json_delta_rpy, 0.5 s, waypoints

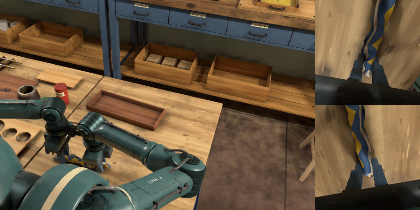R 423 -53 17, 16 2 -99, 98 12 16, 21. L 410 77 14, 0 0 -100, -99 -13 0, 17. Base. Camera -148 -415 816, 74 23 -63, 33 -94 4

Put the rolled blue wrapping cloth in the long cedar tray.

{"right": {"position": {"x": 1.0, "y": -0.6, "z": 0.0}, "rotation": {"roll": 0.5, "pitch": -0.1, "yaw": 0.0}, "grip": 0.16}, "left": {"position": {"x": -0.7, "y": 0.6, "z": 0.5}, "rotation": {"roll": 0.1, "pitch": -0.2, "yaw": 0.0}}, "base": {"forward": 0.0, "left": 0.2, "turn_left": 0.0}}
